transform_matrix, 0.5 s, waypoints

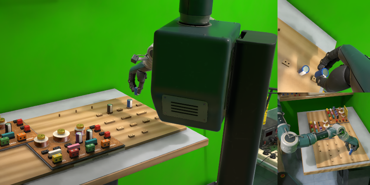R 394 -599 92, 0 0 -100, 85 -53 0, 14, tips 15 33 124, 24 60 125, 6 62 126, -10 41 60, -21 40 54. Base. Camera -150 931 705, 31 -88 -36, -94 -35 4
matrix: 0.530 0.848 0.004 0.394 0.848 -0.530 -0.003 -0.599 0.000 0.005 -1.000 0.092; gripper: 0.014; thumb: 0.015 0.033 0.124; index: 0.024 0.060 0.125; middle: 0.006 0.062 0.126; ring: -0.010 0.041 0.060; little: -0.021 0.040 0.054
base: 0.000 0.000 0.000

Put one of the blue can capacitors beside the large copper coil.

matrix: 0.533 0.846 0.000 0.414 0.846 -0.533 -0.003 -0.453 -0.002 0.001 -1.000 0.102; gripper: 0.000; thumb: 0.018 0.055 0.117; index: 0.022 0.050 0.122; middle: 0.006 0.050 0.121; ring: -0.011 0.042 0.057; little: -0.021 0.041 0.052
base: 0.000 0.000 -0.001
